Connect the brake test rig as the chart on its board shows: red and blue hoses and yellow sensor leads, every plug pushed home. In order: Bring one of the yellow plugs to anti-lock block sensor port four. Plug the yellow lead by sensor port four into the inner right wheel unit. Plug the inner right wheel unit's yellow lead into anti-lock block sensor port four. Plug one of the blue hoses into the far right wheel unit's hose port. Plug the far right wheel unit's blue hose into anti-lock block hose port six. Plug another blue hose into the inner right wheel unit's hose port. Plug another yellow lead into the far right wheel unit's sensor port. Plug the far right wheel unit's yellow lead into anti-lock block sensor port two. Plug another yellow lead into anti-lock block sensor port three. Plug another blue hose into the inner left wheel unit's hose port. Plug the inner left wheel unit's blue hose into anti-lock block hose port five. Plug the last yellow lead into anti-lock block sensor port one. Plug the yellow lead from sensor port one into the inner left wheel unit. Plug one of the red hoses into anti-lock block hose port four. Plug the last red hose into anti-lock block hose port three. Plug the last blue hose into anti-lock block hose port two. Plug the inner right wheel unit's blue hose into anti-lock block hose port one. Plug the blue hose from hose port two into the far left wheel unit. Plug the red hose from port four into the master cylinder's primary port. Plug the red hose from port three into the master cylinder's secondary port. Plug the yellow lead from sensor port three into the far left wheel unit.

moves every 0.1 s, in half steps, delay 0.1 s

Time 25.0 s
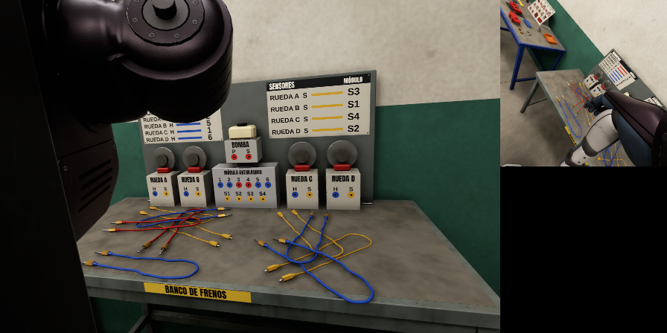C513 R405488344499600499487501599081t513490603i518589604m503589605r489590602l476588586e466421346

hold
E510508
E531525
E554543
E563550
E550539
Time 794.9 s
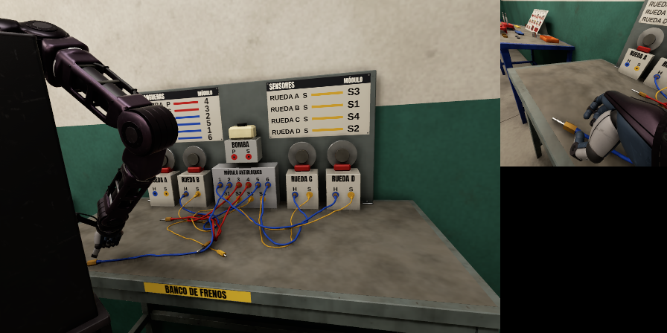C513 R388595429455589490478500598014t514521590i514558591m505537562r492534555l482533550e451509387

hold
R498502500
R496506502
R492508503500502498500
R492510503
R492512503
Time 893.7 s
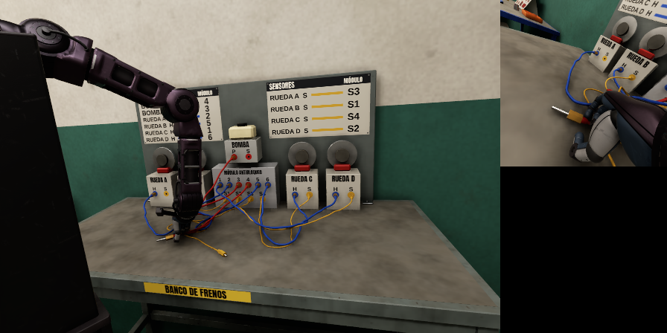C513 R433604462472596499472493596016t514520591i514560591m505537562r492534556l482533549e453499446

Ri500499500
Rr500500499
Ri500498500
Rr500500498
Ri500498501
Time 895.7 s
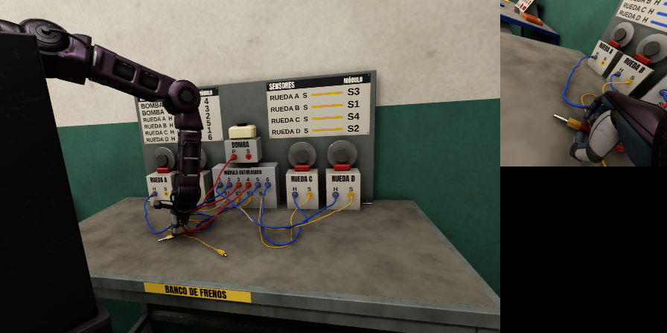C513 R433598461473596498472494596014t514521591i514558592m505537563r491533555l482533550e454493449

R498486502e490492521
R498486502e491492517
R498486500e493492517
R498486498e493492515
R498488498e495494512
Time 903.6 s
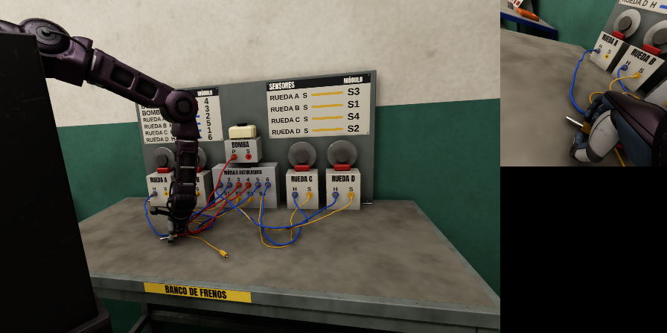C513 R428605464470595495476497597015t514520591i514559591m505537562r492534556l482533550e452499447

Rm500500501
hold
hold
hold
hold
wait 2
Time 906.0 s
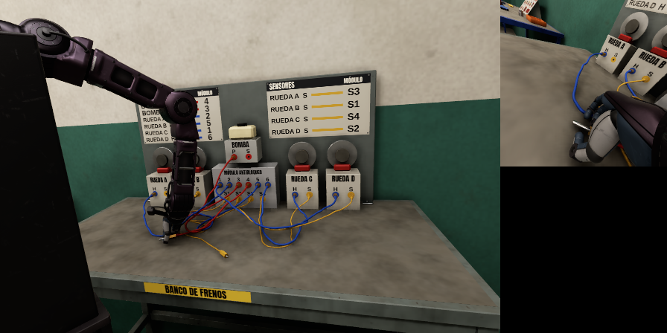C513 R424605462468594493471497596015t514520591i514558592m505536562r492533556l482533550e451499447

hold
Rm499500502
hold
Rr500500501
hold
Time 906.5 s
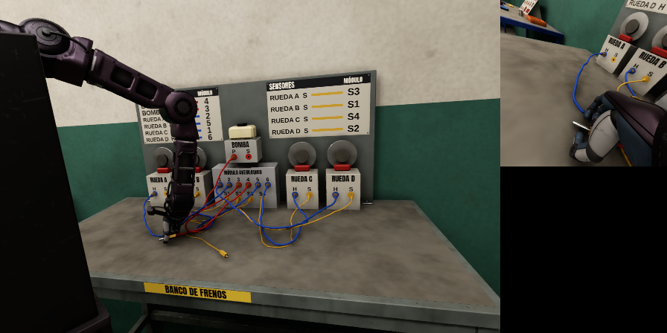C513 R424605462468594493471497596015t514520591i514558592m505536562r492533555l482533550e451499447

hold
hold
Ri500500499
Rr500501500
Rt501505500i501495500m501501500
Ri500496501
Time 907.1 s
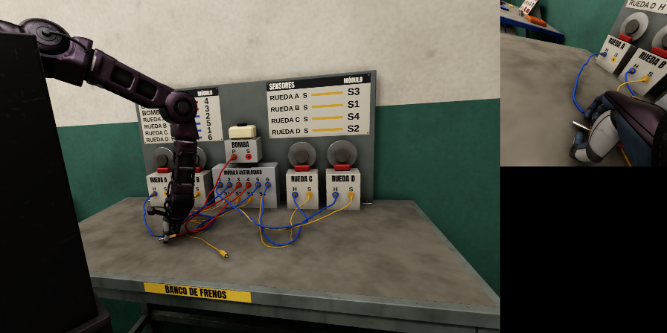C513 R424605462468594493471497596015t514520591i514559591m504536563r492533556l482533550e451499447

Ri500496501m501500500
Ri501495500
Rt500501500i501494500
hold
Rt499497500i500494500
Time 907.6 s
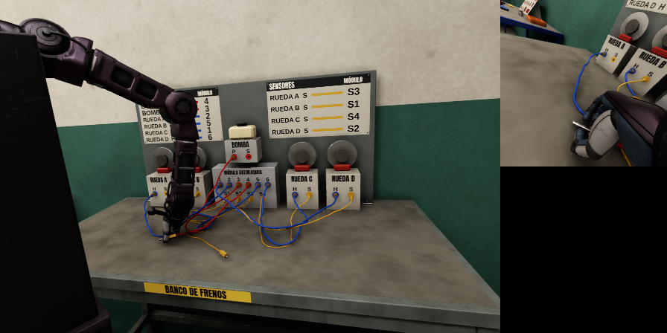C513 R424605463468594493471497596007t515525591i515553592m506536562r492534555l482533550e451499447

Rt499496500i500494500
Ri501494499
Ri501493499
Rt500502499i500497498
Rt501506498i501494496m500500499r500500499l500500499
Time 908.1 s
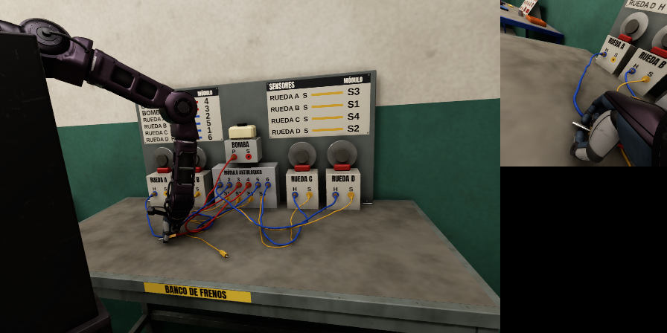C513 R424605463468594493471497596008t514522591i515548593m506536562r492534555l482533550e451499447

Rt501511496i502491493m500500497r500500497l500500498
Rt502513495i503488492l501500498
R496502498t501510496i502490495m500500497l501501498
Rt501509496m500500497r500500498l501501498
Rt501510496i502490495r500500498
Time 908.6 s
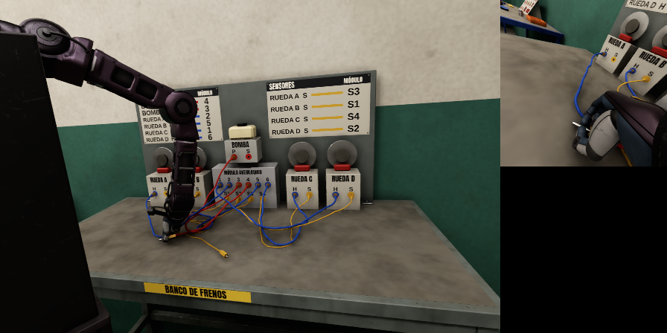C513 R424605463468594493470497596000t515529589i516544590m506536559r492534553l483533548e451500447

Rt501510496i502489494m500500497r500500498l500500498
Rt501511495i502488493r500500498l500500498
hold
Rt501512494i502488492m500500498r499500498l500500498
hold
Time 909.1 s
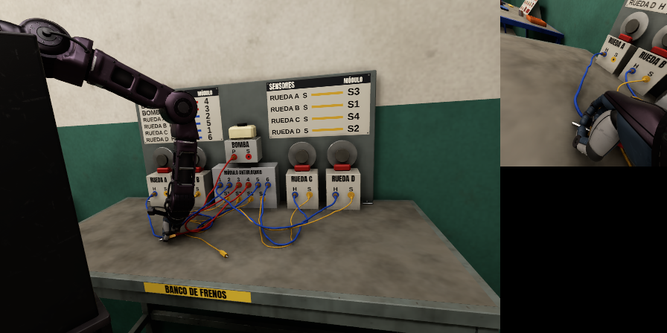C513 R424605463468594493470497596000t515529590i516543591m506536555r492534550l482533545e451500447

hold
Ri502487492m500501499r500501499l500501499
hold
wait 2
Rt501513494r500501499l500501500
hold
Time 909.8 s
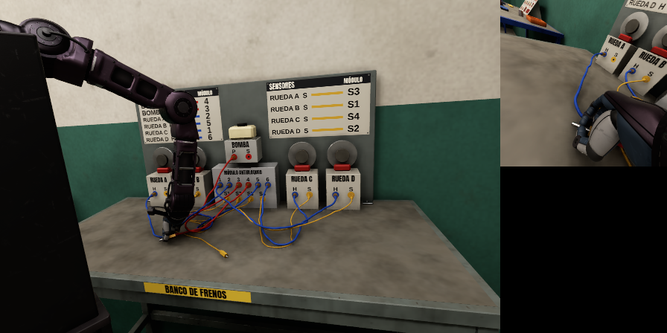C513 R424605463468594493471497596000t515529590i516542592m506537553r492535548l482534543e451500447

hold
R494502497
R492498497500498502500i503487490
R490496497498496502500
R490492497
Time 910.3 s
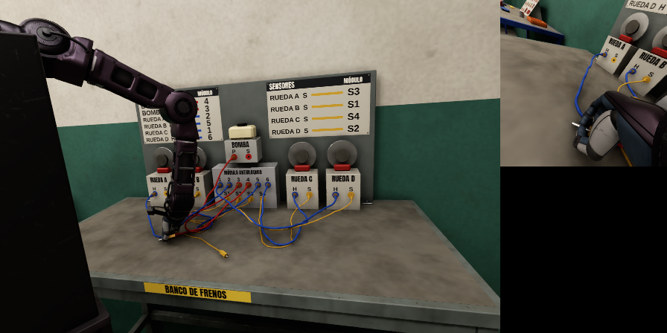C513 R424604462467594492470497595000t515529590i516543592m506537553r492536547l482535543e451499447

R490490497498496500500
R490490497498494502500
R490492495496492502500
R488494495496492502500
R488494495498492502500
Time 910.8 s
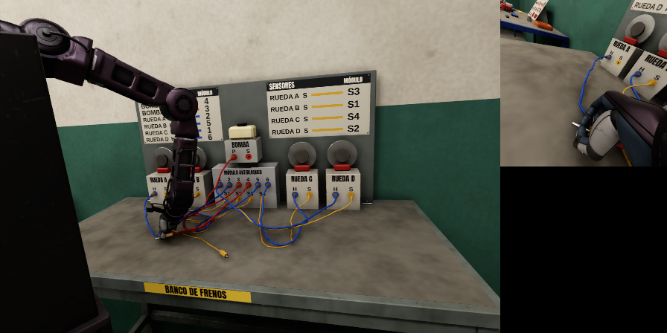C513 R422603461466593488465499594000t515529590i516543592m506537553r492536547l482535543e452498449

R487496493498490502500
R487496493498490502500
R487496493498492502500
R487498491498492502500
R487498491498492502500
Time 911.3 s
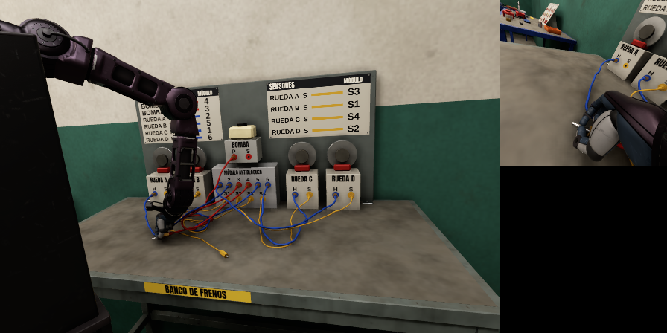C513 R419602460465593484458500591000t515529590i516543592m506537553r492536547l482535543e451497450

R487498491498492502500
R487498491498492502500e504500496
R487498491498492502500e503500494
R487498491498494502500e502500496
R487498493498494502500e500500498
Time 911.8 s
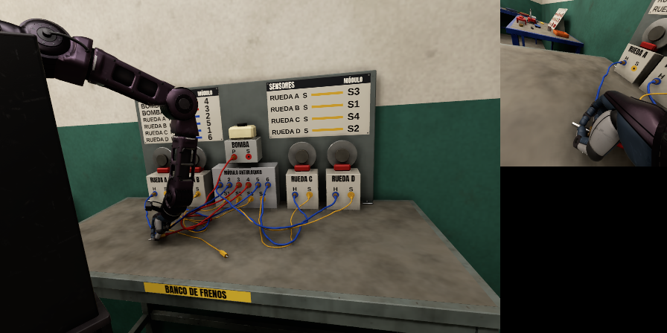C513 R417601458465592481452500588000t515529590i516543592m506537553r492536547l482535543e452497450

R489498493498494500500
R491498491500494500500
R492498495500496500500
R494500497
hold
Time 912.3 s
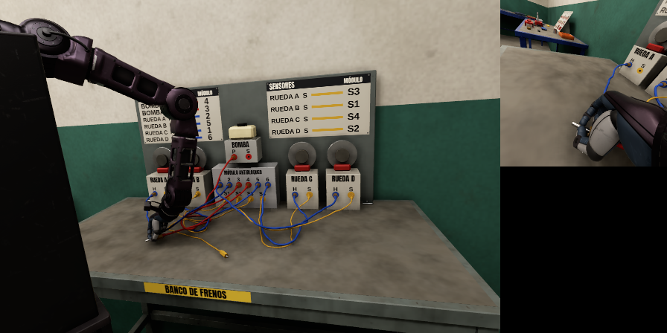C513 R415601456465591478448500585000t515529590i516543592m506537553r492536547l482535543e452497449

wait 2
R496498496
R494498495500498502500
R489498491500496502500
R487498489498496500500
R489498489498496500500
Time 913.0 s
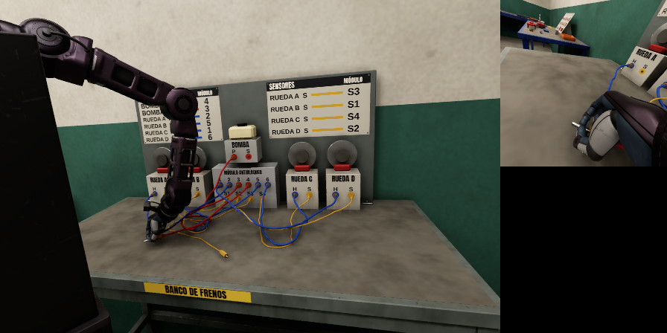C513 R414601455464591478446500584000t515529590i516543592m506537553r492536547l482535543e451497449

R489498491
R489498491500496500500
R489498491500496500500
R489498491500496502500
R489498491498496502500
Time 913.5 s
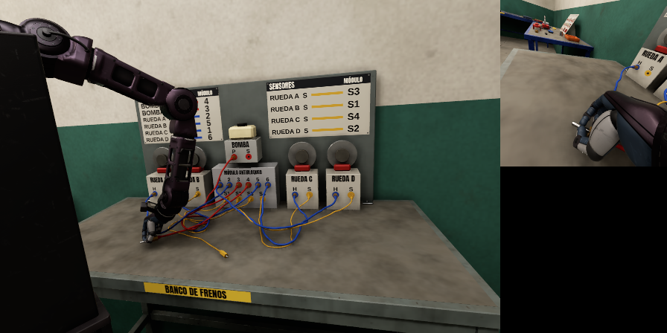C513 R412601453465590476444500583000t515529590i516543592m506537553r492536547l482535543e451497449

R489498491
R487498491500496500500
R487498491500496500500
R489498491
R489498491498496500500
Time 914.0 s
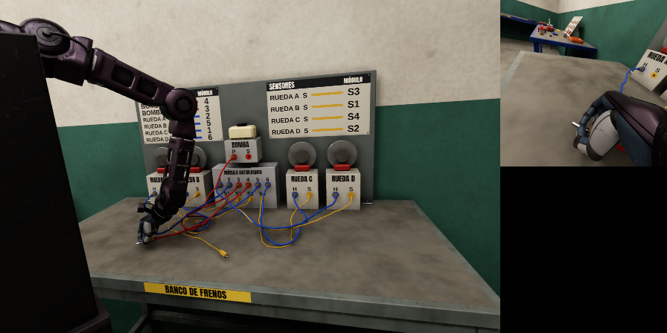C513 R410600450465590474441500581000t515529590i516543592m506537553r492536547l482535543e451498449

R489500491498496502500
R489500491500496502500e503504492
R489498491500496500500e505502490
R489498491
R489498491498496500500
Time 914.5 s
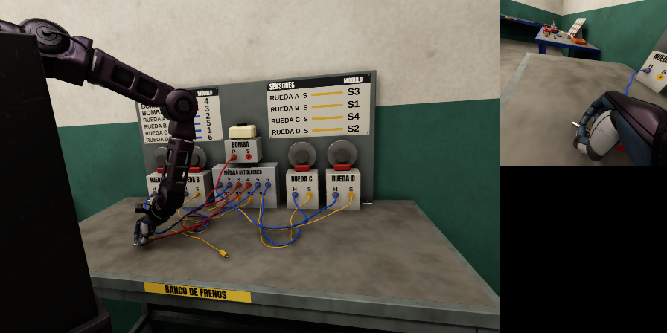C513 R408600448465589472439500579000t515529590i516543592m506537553r492536547l482535543e452498448

R489500491
R489500491500496502500
R489500489500496502500
R489498489
R489498489500496500500
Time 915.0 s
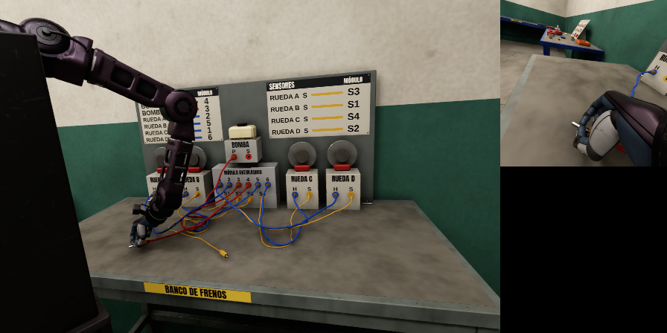C513 R406600446465589471436500577000t515529590i516543592m506537553r492536547l482535543e452499448

R489500489
R489500491
R489500491498498500500
R489500491
R489500491500496500500
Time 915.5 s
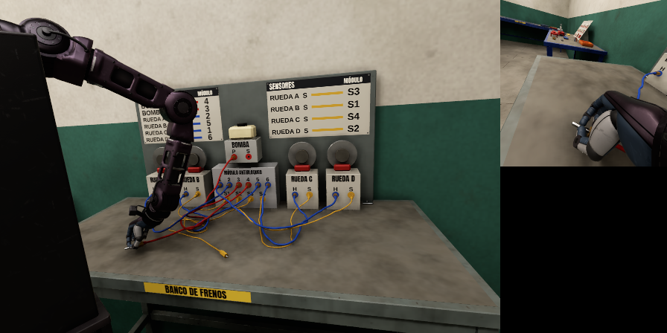C513 R404600444465589469435501576000t515529590i516543592m506537553r492536547l482535543e451499447

R491498489
R491498489
R489500489500498500500
R489500489
R487500487500498500500e505504488
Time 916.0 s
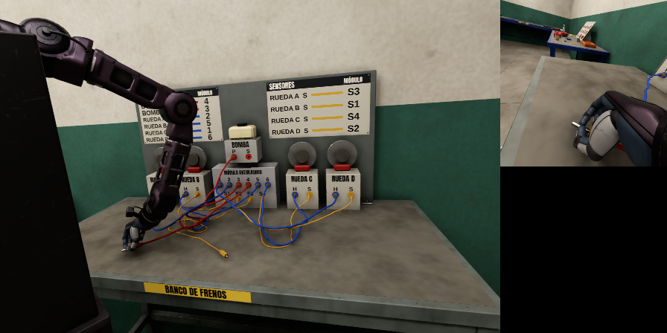C513 R402600441466589469433500574000t515529590i516543592m506537553r492536547l482535543e451500447

R487500487500498500500e510504481
R491500489e510504479
R493500491500498500500e508504479
R491500489e506504479
R489500487500498500500e506506481
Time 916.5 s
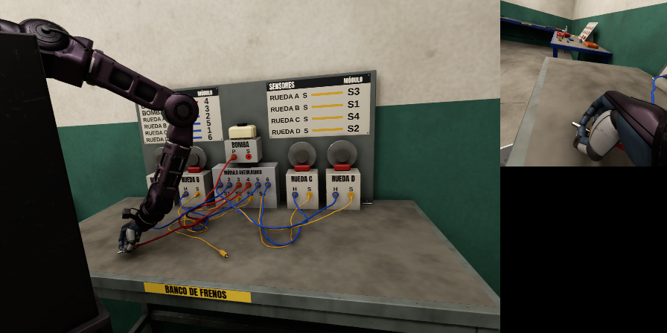C513 R400601439466589468432500573000t514529590i516543592m506537553r492536547l482535543e453501442

R487500487500496500500e506504481
R489500487e506504481
R489500489e505504484
R489500491500498500500e503504486
R489500491
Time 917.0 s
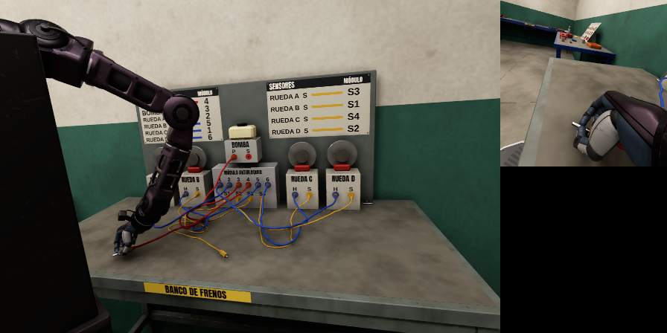C513 R398601436467588467430500572000t514529590i516543592m506537553r492536547l482535543e455502437

R489500491
R489500491500498500500
R491500489e503504486
R491500489500498500500
R493500491500498498500
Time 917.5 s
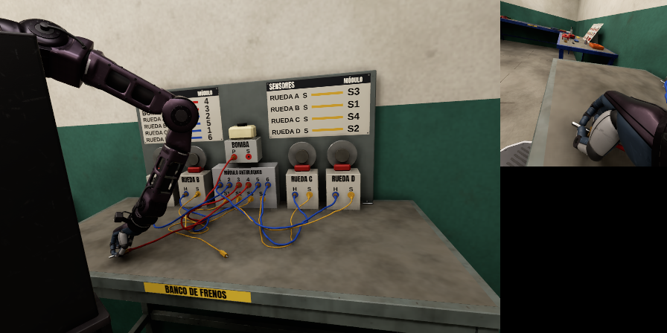C513 R397601434467588467429500571000t514529590i516543592m506537553r492536547l482535543e455503434

hold
hold
hold
hold
R494498497
R491498493500498502500
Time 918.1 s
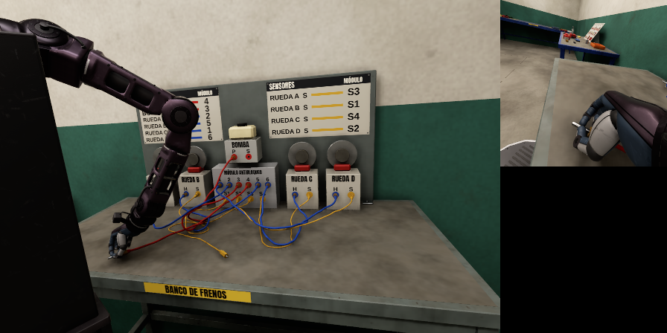C513 R396601433468589466429501570000t514529590i516543592m506537553r492536547l482535543e456503433

R489498489498498502500
R489498489498498502500
R489498489498498502500
R491498491498498502500
R491496491
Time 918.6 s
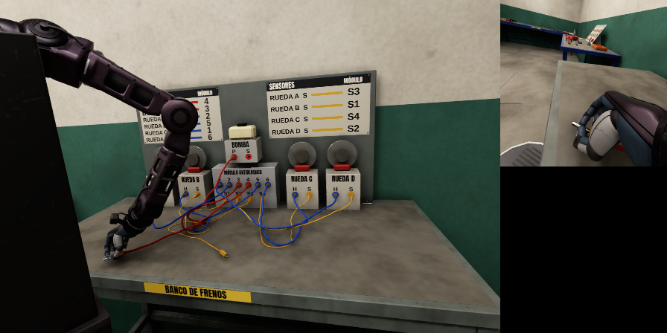C513 R394601430467588465427500569000t514529590i516543592m506537553r492536547l482535543e455504433

R491496489498498500500
R489498489496498502500
R489500491
R491500491498498502500
R491498489
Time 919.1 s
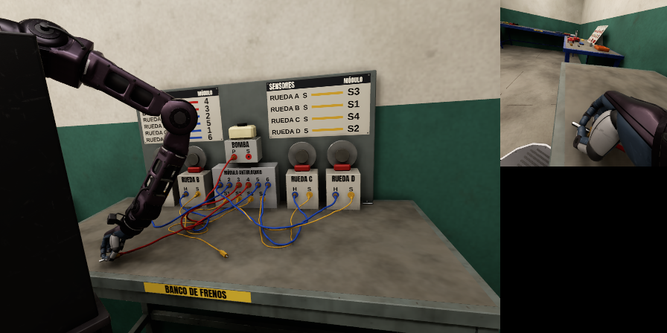C513 R393600428466586463427500568000t514529590i516543592m506537553r492536547l482535543e455505433

R489498489498498502500
R489498489
R489496491498498502500
R489496489496498500500
R489498489496498500500
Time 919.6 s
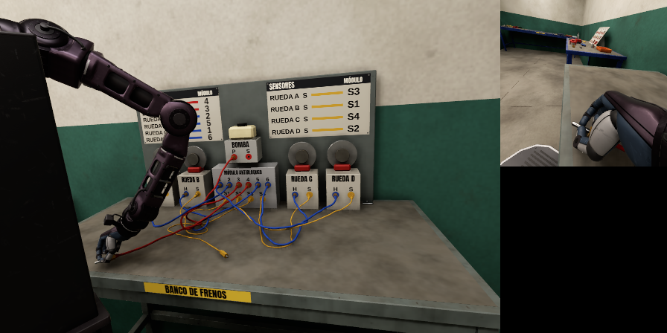C513 R391600425465585461425500567000t514529590i516543592m506537553r492536547l482535543e455505432

R491498489498498502500
R491498491498498502500
R491498491498498502500
R489500491498498502500
R489500489498498502500
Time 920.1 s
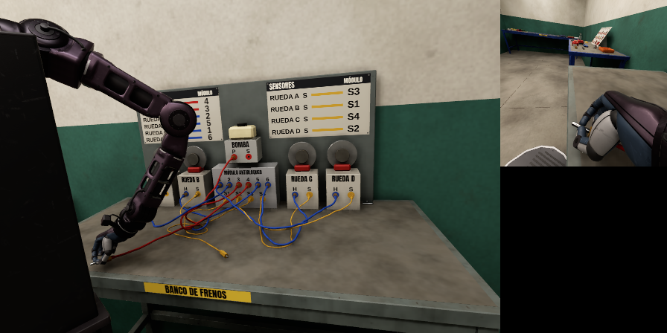C513 R389599423464584458424500565000t514529590i516543592m506537553r492536547l482535543e454506433

R489498489
R489498489498498502500
R491498489
R491498489498498502500
R489498489496498500500
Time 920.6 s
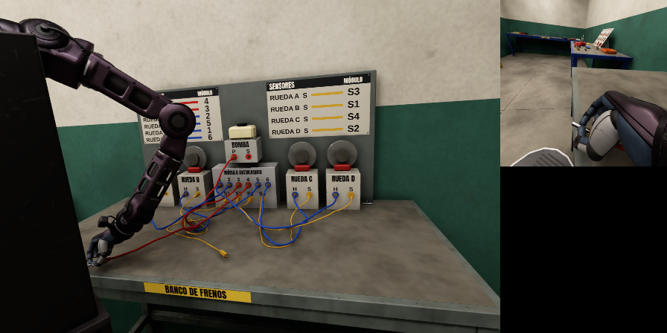C513 R387599420463583457423500564000t514529590i516543592m506537553r492536547l482535543e453507433

R489498493
hold
hold
R498500498
Rt502513493
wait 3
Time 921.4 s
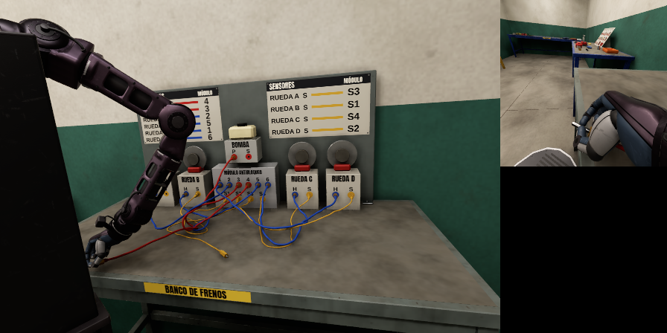C513 R386599419464582455423500564000t514529590i516543592m506537553r492536547l482535543e453507432

R496500498
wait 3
R504500502500502500500
R514502505502506500500
R527502506502510498500
R533502507504512496500
R537502507504514496500
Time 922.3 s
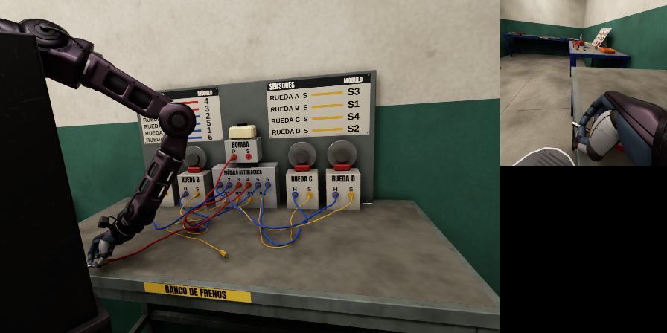C513 R389599420462582457425500567000t514529590i516543592m506537553r492536547l482535543e454507432

R537502507504514496500
R537504509504514496500
R537504511504514496500
R537502511502514496500
R537500511504514496500
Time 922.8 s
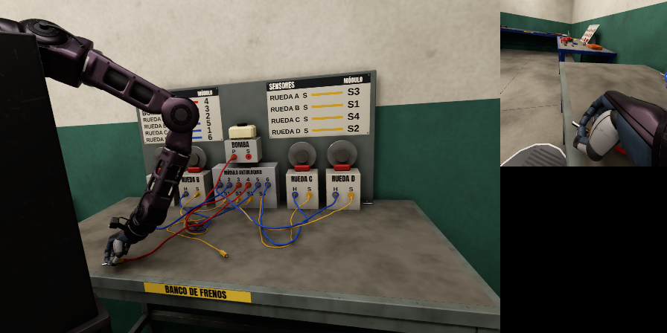C513 R399600422460585464434501575000t515530590i516543592m506537553r492536547l482535543e457503429

R537500511504514496500e506490499
R537502509504514496500e503492506
R535502509504514496500e501494512
R533500511504514496500e501496512
R529500508502512498500e501496510
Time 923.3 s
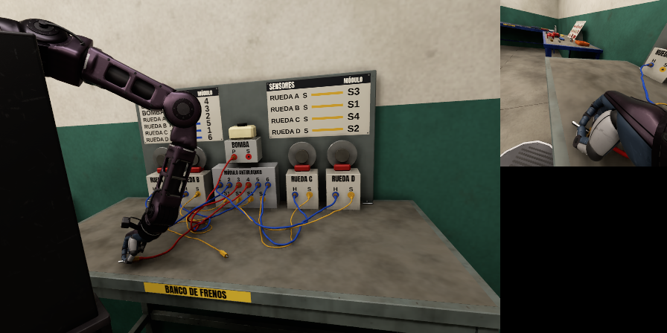C513 R409600424459587472443500583000t515529590i516542592m506537553r492536547l482535543e458501429

R522502504502508498500e499498506
hold
R502500502
hold
hold
hold
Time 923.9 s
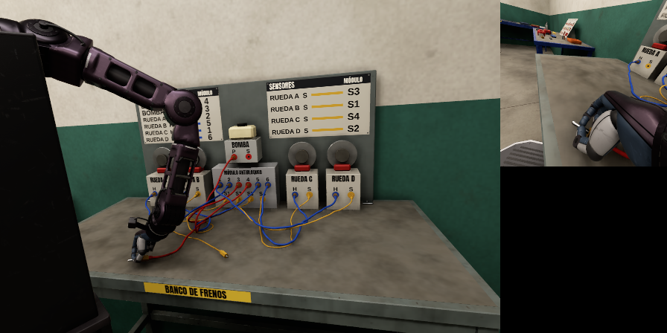C513 R414601426459588475449500586000t515529590i516542592m506537553r492536547l482535543e458501431

hold
R496502500500502498500
R496504502
R494508503502502498500
R496510502502500496500e501506484
R496510502502500496500e504504476
R498508500502500496500e504502480
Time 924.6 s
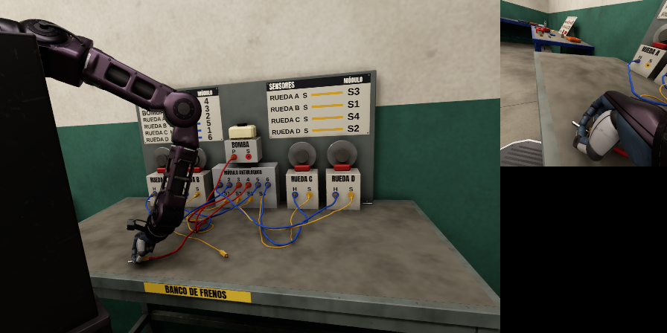C513 R414602426460589476450500586000t515529590i516542592m506537553r492536547l482535543e458502429

Re501502488
hold
R498500502
hold
hold
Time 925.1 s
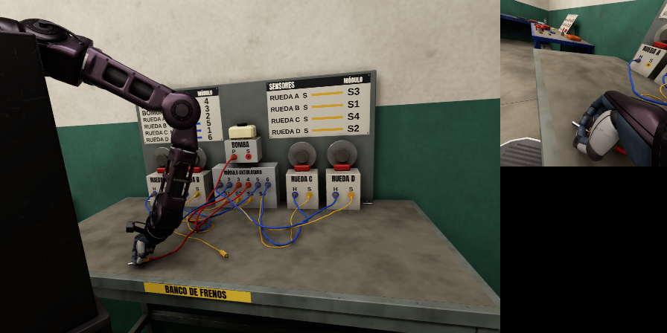C513 R414603426462590477450501586000t515529590i516542592m506537553r492536547l482535543e459502426

Rt501509495i502491494
Rt500502499i500498499
Rt500498500i500501500
Rt500496500i500504500
Rt500493500i499509500m500500501r500500501l500500501
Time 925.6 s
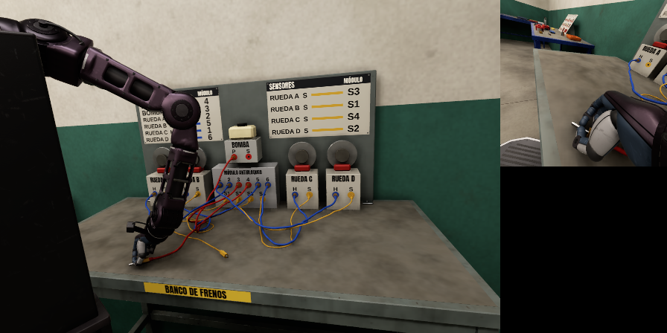C513 R414603426462590477450501586000t515528591i516543592m506537553r492536547l482535543e459502426

Rt499489500i498515500m500499505r500500503l500498502
Rm500499506r500499503l501497503
Rt499497500m500499506r500498505l500499503
Rt500502500i500502500m499500505r500499504l500500502
Rr500500503l500500502
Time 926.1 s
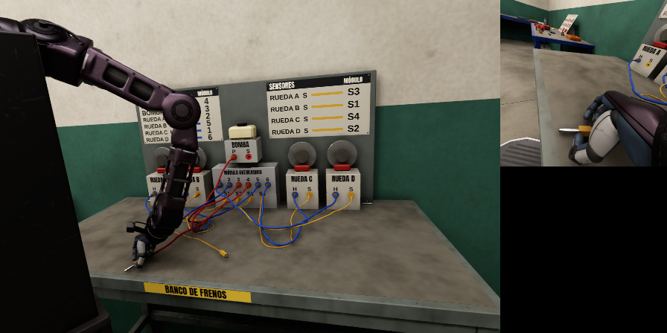C513 R414603427462589477450501586016t514518591i514558592m506536560r492534552l482533546e459502426

Rr500500502
Rr500500502
Rl500500501
Rl500500501
Rl500500501
Rl501500502
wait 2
R496494498
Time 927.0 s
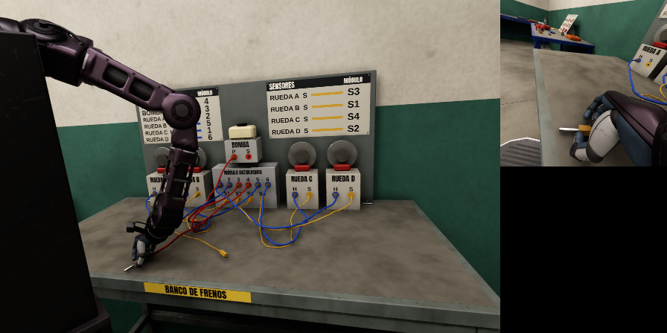C513 R414603426462589477450501586014t514521591i514558592m505536562r492534555l482533550e459502426

R498484500e511486489
R498478500e517480485
R500476502e515478489
R504476504
R511476507500500502500
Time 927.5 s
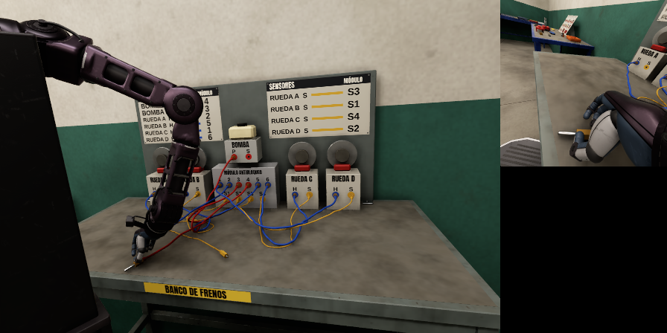C513 R415599427462590477449501586014t514521591i514558592m505536562r492534555l483533550e461499424

R523482512e501482534
R533486515e496484545
R536490517e496488543
R531494515e496492528
R519496508498500502500
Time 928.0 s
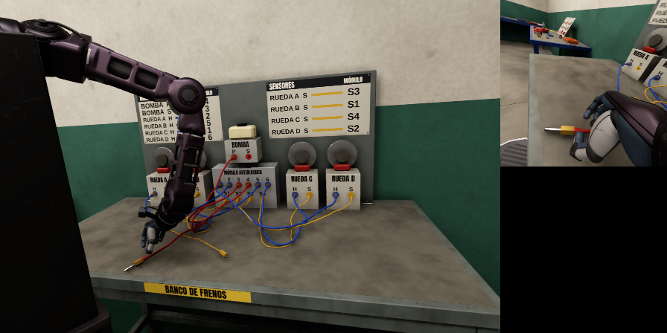C513 R422595430461589477450500586014t514521591i514558592m505536562r492534555l483533550e462494431

R508498503
R500500500500500500500
hold
hold
R494500501500498500500
R492504501500492498500
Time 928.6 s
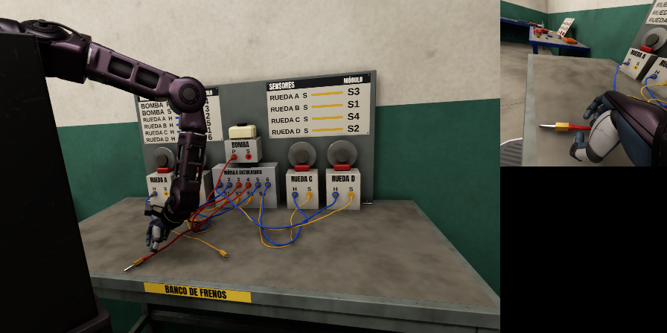C513 R424595431460589477449500586014t514521591i514558592m505536562r492534555l483533550e461493433

R490508501500486498500e488508521
R488510499500482500500e486510525
R488508501500482500500
R488508499500482498500
R490508499500480498500
